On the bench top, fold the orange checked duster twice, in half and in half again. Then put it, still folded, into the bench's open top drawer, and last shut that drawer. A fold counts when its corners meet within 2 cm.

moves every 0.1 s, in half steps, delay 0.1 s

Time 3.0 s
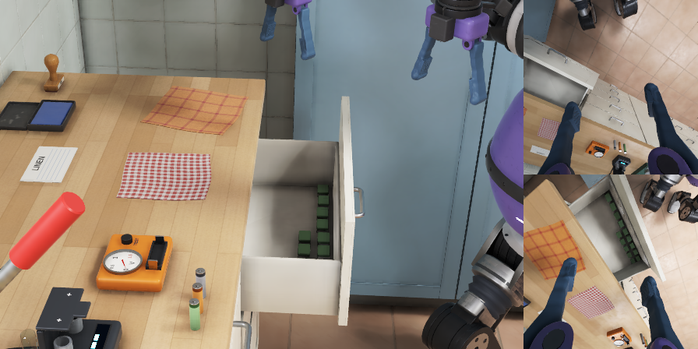C532 R512669636500600500566500425100e547634705 L572653560500600500566500425100e643611525

hold
R487506506499510502500
R468518518499526502500
R457524525499536502500
R455526526499538504500
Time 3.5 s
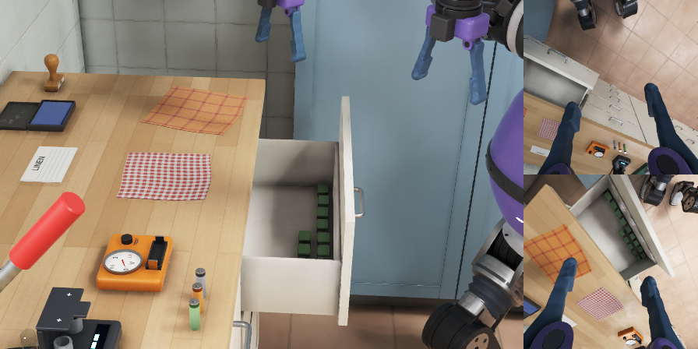C532 R506672639499600500552500415100e547636706 L572653560500600500566500425100e643611525

R455524526500536506500
R455524526500536506500
R453526526499538504500
R455526526499538504500
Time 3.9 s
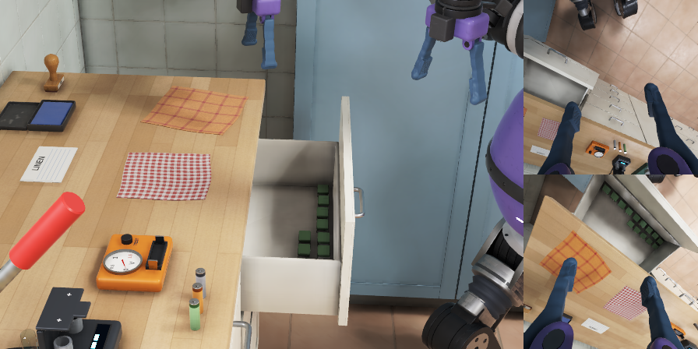C532 R496677645496600500526501403100e546639707 L572653560500600500566500425100e643611525

R455524526501538504500
R455524526501538504500
R455524526500536506500
R455526526498536506500
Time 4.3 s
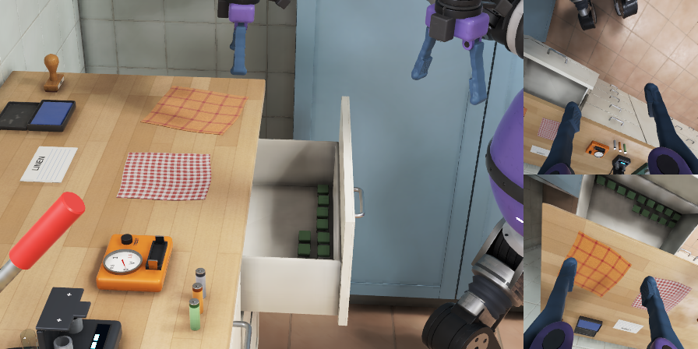C532 R486683651493600501497501400100e546640706 L572653560500600500566500425100e643611525

R455524526499538504500e492514493
R455524525501538504500e491516490
R466518518501526504500e494504492
R485508507e499500497
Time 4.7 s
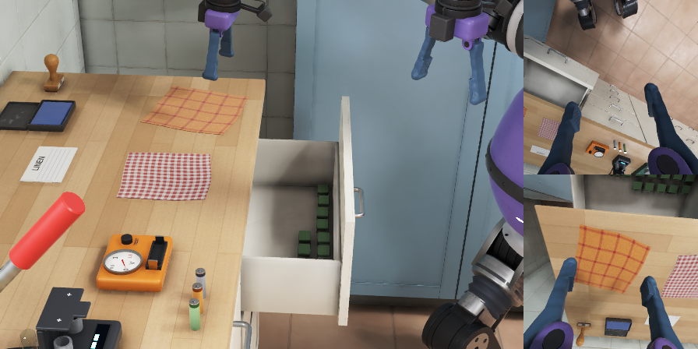C532 R476688656491600503471500404100e544642704 L572653560500600500566500425100e643611525

R497500501499502502500
hold
hold
R502526501499500496500
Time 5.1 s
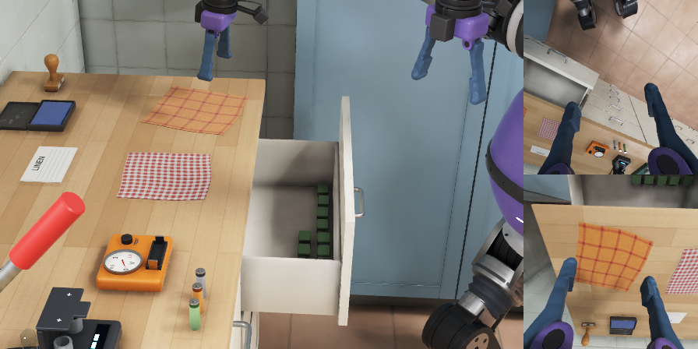C532 R476688656490599503470500405100e544643704 L572653560500600500566500425100e643611525

R503566499497500490500
R503590499496500488500
R503590499496500488500
R503572499496500492500
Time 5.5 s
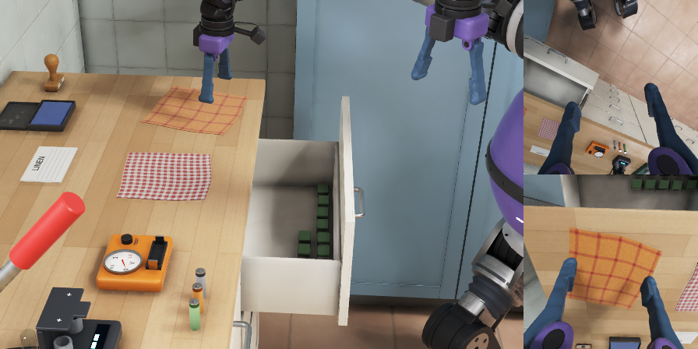C532 R477705656499600501470500405100e542647703 L572653560500600500566500425100e643611525

R501548498499500497500
R513526494500494500500
R534508487500486500500
R549500481500482500500
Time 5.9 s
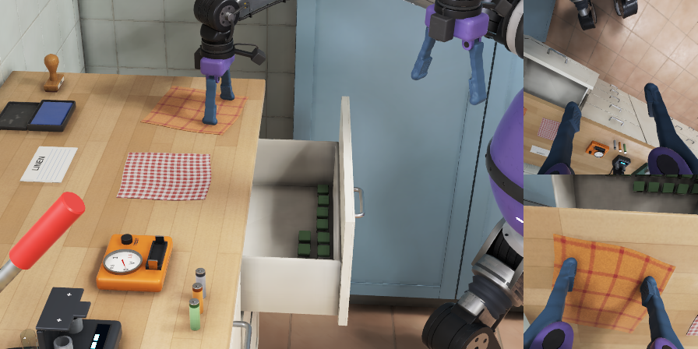C532 R480712655500600500475500403100e543649704 L572653560500600500566500425100e643611525

R553500481500480500500
R553500481500480500500
R552500480498480499500
R537500485499486497500
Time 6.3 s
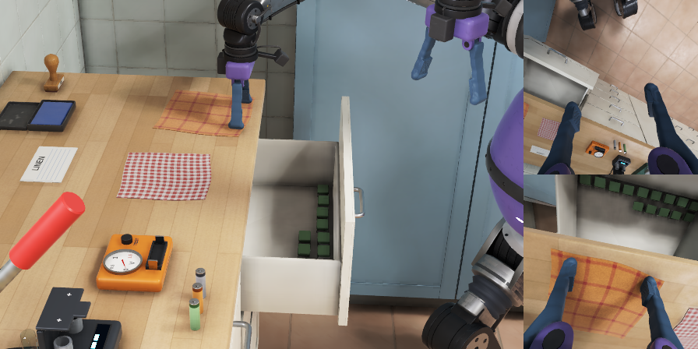C532 R492712650499600500490500400100e546651710 L572653560500600500566500425100e643611525

R515500493501494498500
R503500497
hold
hold
R490492503500502500500
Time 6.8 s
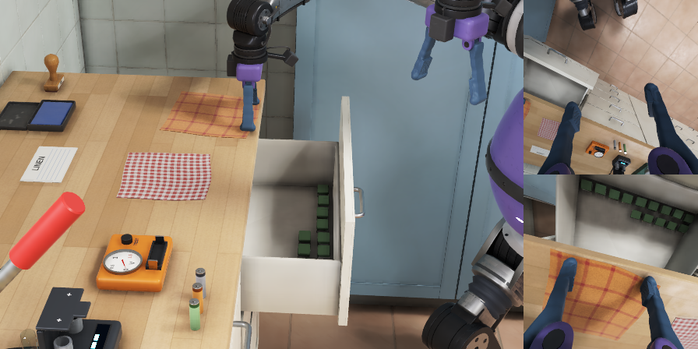C532 R494712649500600500493500400100e546651710 L572653560500600500566500425100e643611525

R477482505500506500500
R463486508500512500500
R456500512500516500500
R464512511500512500500
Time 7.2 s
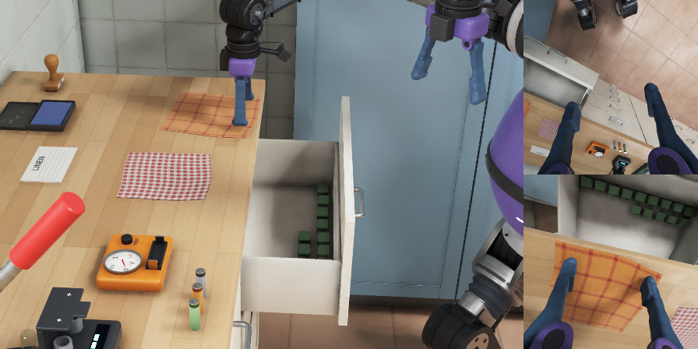C532 R488710651500600500486500401100e544650707 L572653560500600500566500425100e643611525

R483522505
R507518498499498502500
R528508493500492500500
R541508491500486500500
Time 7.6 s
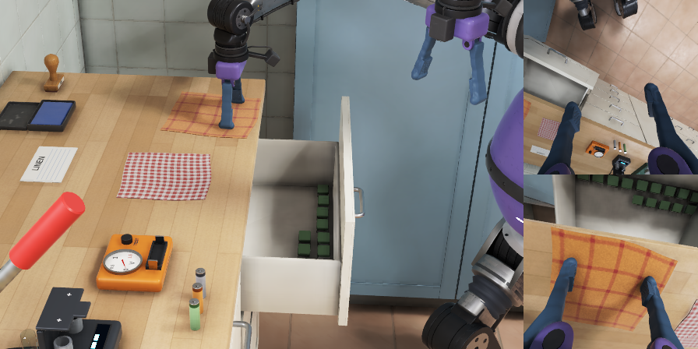C532 R486712651500600500484500401100e544650707 L572653560500600500566500425100e643611525

R544508490500486500500
R534506493501490498500
hold
hold
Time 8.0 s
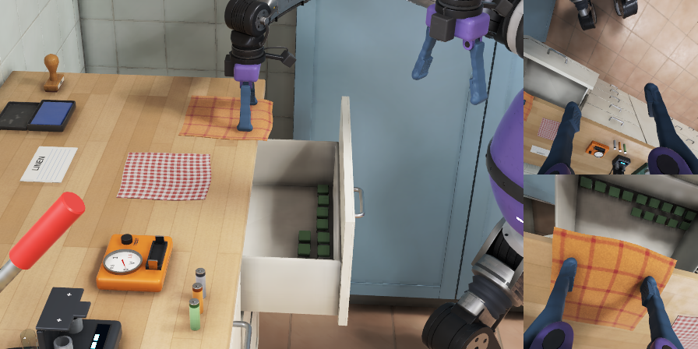C532 R494712649500600500493500400100e546652710 L572653560500600500566500425100e643611525

hold
hold
hold
hold
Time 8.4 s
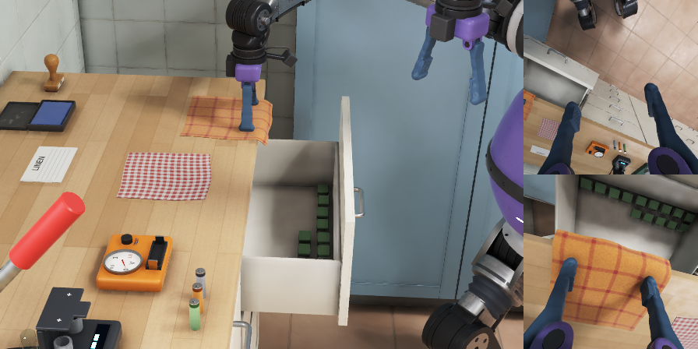C532 R494712649500600500493500400100e546651710 L572653560500600500566500425100e643611525

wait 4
R515478501500500500490
R523454500500506500490
R515462499500542500488
R504486499500582500500
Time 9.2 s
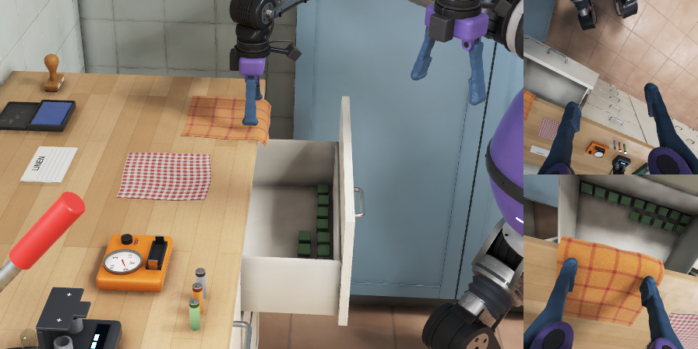C532 R497706649500600500486500401088e547652711 L572653560500600500566500425100e643611525

R500500500500600500500
R500500500500602500500e502494501
R500500500500602500500
R500500500500602500500
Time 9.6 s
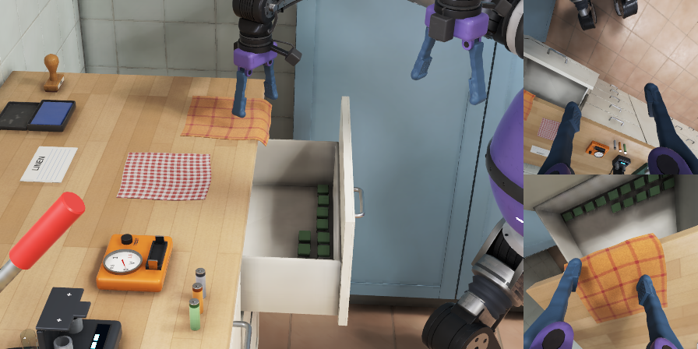C532 R497706649500600500423500437088e547651711 L572653560500600500566500425100e643611525

R500502500498602499500
R502500501499596502496
R511502500500560513500
R522506497501520526493
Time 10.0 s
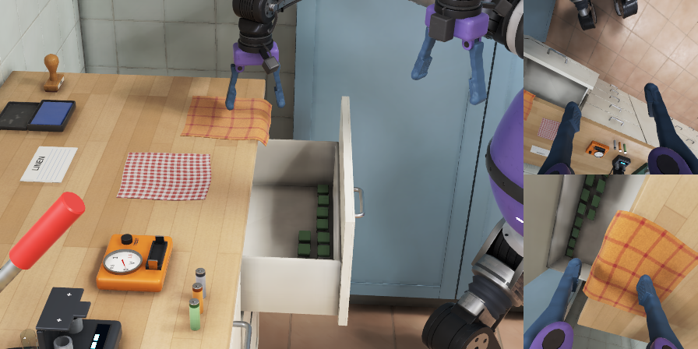C532 R497706649498600500400498504087e548652713 L572653560500600500566500425100e643611525

R527506497501502532500
R525506496503498535496
R525506496503498535500
R525506496501500532497
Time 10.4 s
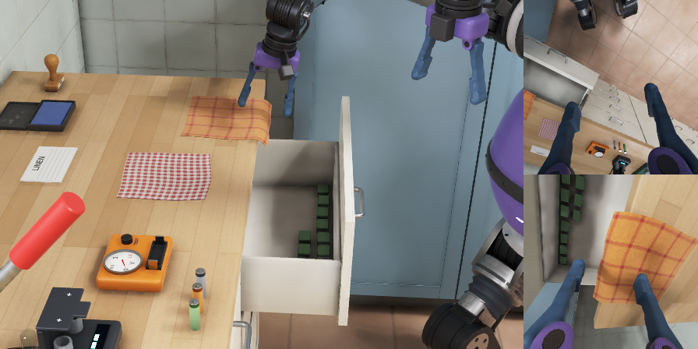C532 R503707648473596502404473506077e554657720 L572653560500600500566500425100e643611525

R520508497502500530500
R513510498503500533500
R503514499503500533500
R494518500501500532500
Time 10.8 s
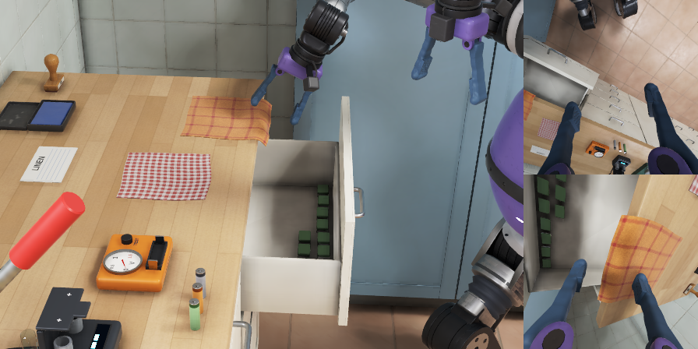C532 R506709648450586504414449506074e557660723 L572653560500600500566500425100e643611525

R487518500501500532500
R483518500502500530500
R476514502501500526500
R470510502502498520500
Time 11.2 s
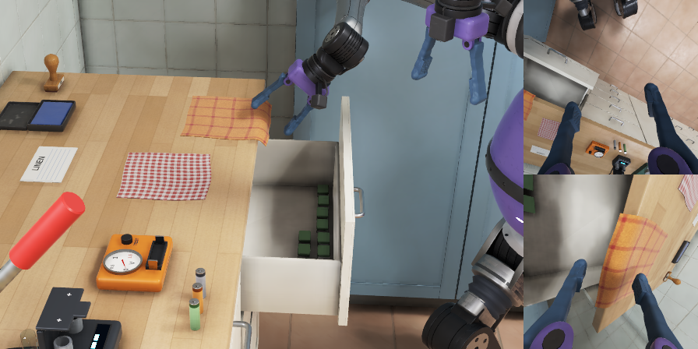C532 R503713648431572505428431505074e557660723 L572653560500600500566500425100e643611525

R461506503501500515500
R459502502500500511488
R478496503
R500492500501500503475
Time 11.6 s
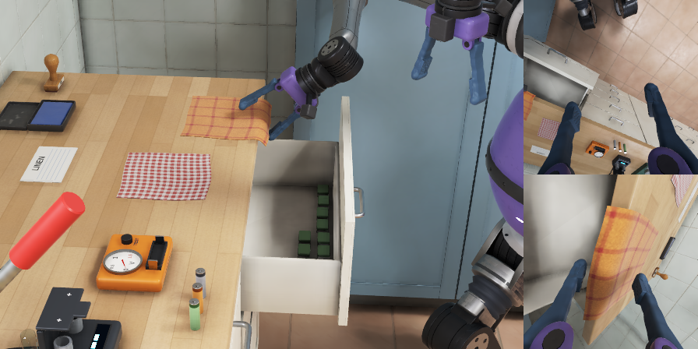C532 R495714649424565505436424505071e556660722 L572653560500600500566500425100e643611525

R511490500
R511492500500500500486
R508492501
R509494499500500500484
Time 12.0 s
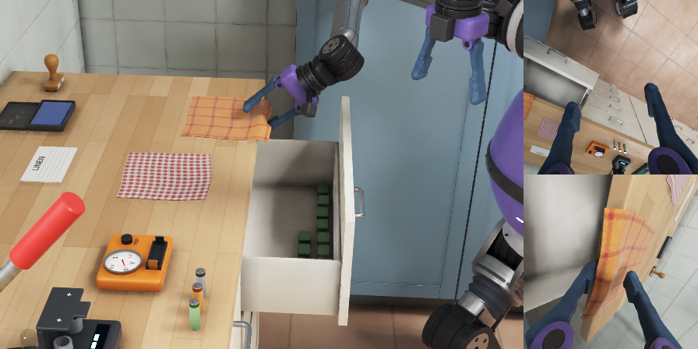C532 R497712648423564505436423505035e556660722 L572653560500600500566500425100e643611525

R509496499
R509498499500500500485
R509500499
R509504499
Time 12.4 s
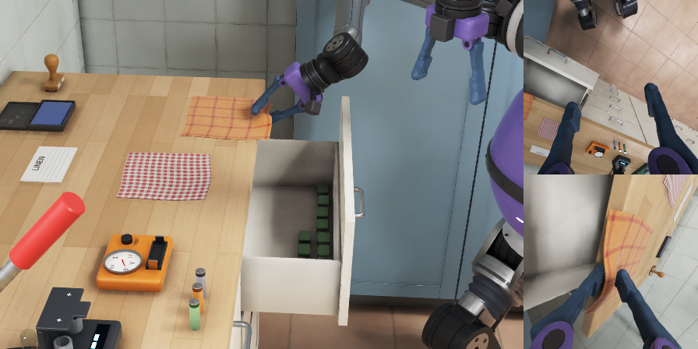C532 R499711648423564505436423505004e557660722 L572653560500600500566500425100e643611525

hold
R502502501
hold
R500500500500500500495
hold
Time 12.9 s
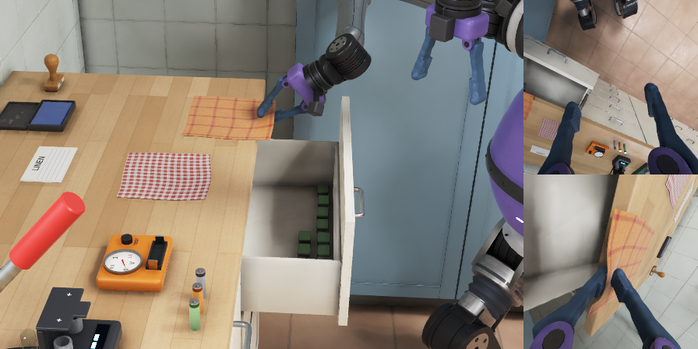C532 R500712648423564505436423504004e557660722 L572653560500600500566500425100e643611525

R502498501
R502500501
hold
hold
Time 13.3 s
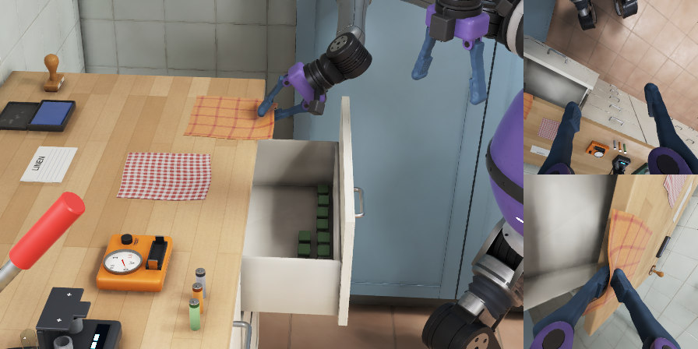C532 R500711648423564505437423504002e557660723 L572653560500600500566500425100e643611525

hold
R491488501500502483500
R482472502499502468500
R480464502496500464500
R485464501496500464500
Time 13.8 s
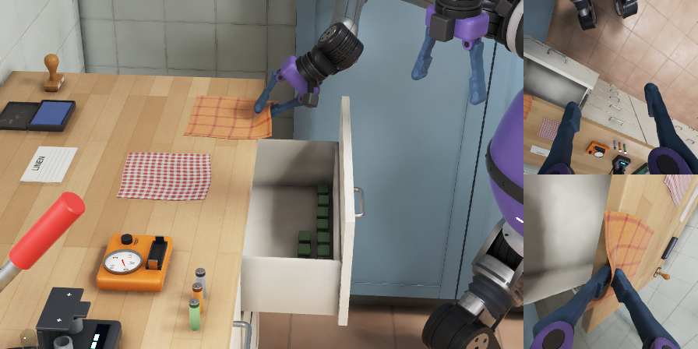C532 R498707649434575505426434505002e556659722 L572653560500600500566500425100e643611525

R482468502497502465500
R478474503497502465500
R476476502497502465500
R473478503497502465500
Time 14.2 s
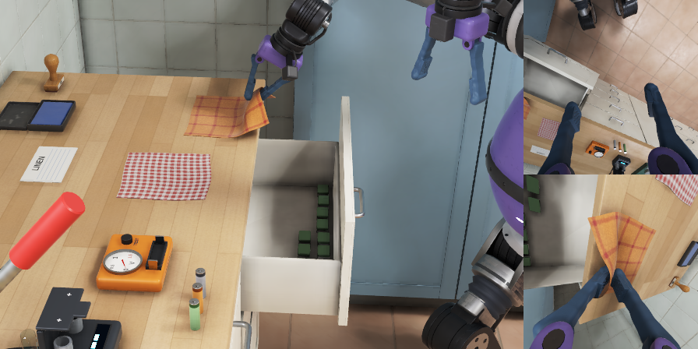C532 R493701649456590504411456508002e552656718 L572653560500600500566500425100e643611525

R469484504497502465500
R464490504496500464500
R464496504497500465500
R464498504497502465500
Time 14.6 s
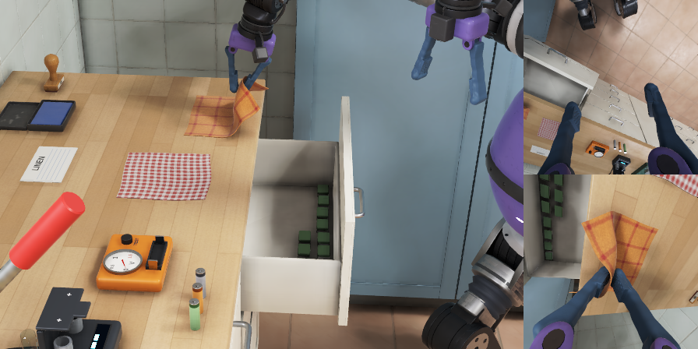C532 R486697650482598501402482509002e546651709 L572653560500600500566500425100e643611525

R464504504497502467500
R464508504497502467500
R466514505497502467500
R471516505496502469500
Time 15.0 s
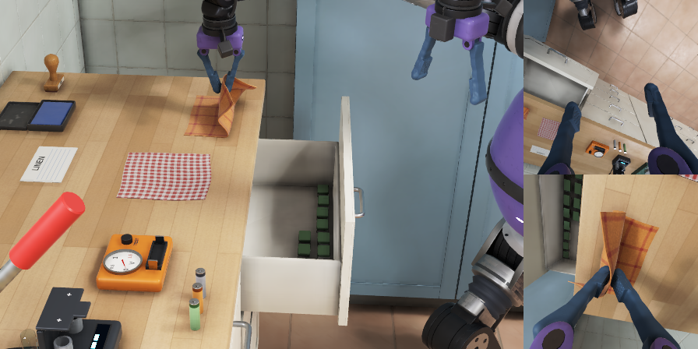C532 R478698651509600499401509510002e538648695 L572653560500600500566500425100e643611525

R482510504498500482500
R493502502
hold
hold
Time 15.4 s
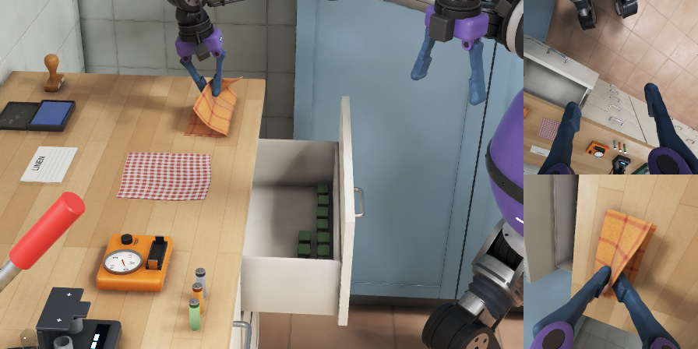C532 R475700651520598498403521510002e535648688 L572653560500600500566500425100e643611525

hold
hold
hold
hold
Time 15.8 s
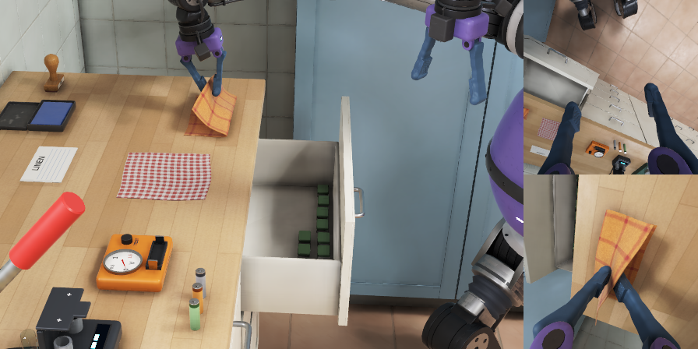C532 R475700651520598498403520510002e535648689 L572653560500600500566500425100e643611525

hold
hold
hold
hold
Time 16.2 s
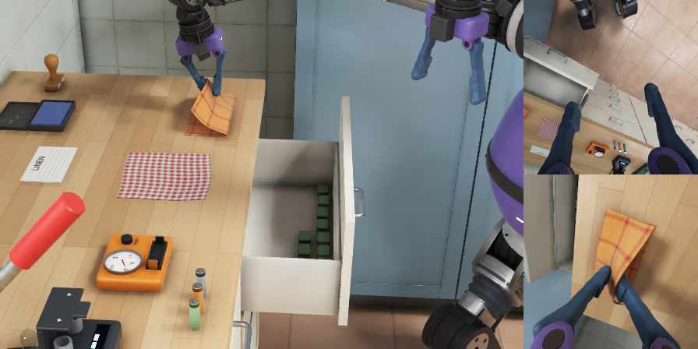C532 R475700651520598498403520510002e535648689 L572653560500600500566500425100e643611525

hold
hold
hold
hold
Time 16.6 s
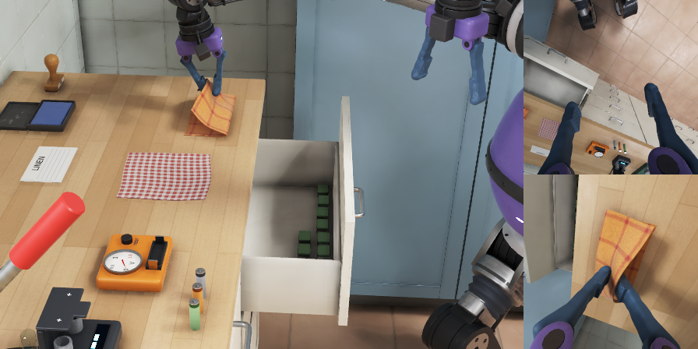C532 R475700651520598498403520510002e535648689 L572653560500600500566500425100e643611525

hold
hold
hold
hold
hold
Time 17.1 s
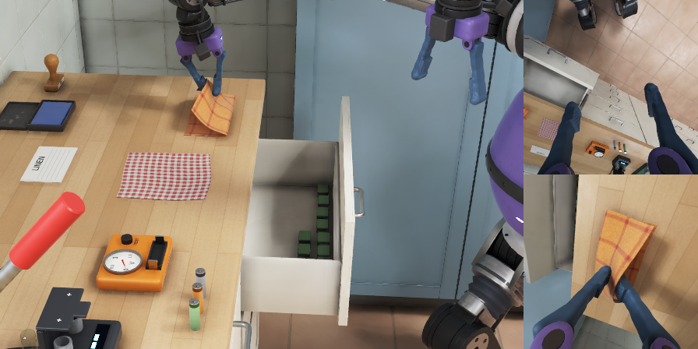C532 R475700651520598498403520510002e535648689 L572653560500600500566500425100e643611525

R489512502
R480524503
R487532502
R498532499500500500500
